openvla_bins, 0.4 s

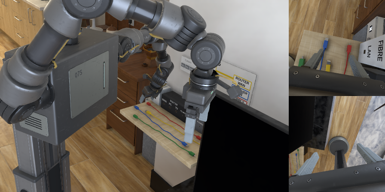R 136 80 847, -6 89 46, -45 38 -81, 110. L 15 20 1956, -34 58 75, 81 -22 54, 74. Base. Camera 1781, 6 -89 -46

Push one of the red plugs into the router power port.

128 128 128 128 128 128 255 126 127 135 130 127 129 179 128 128 128
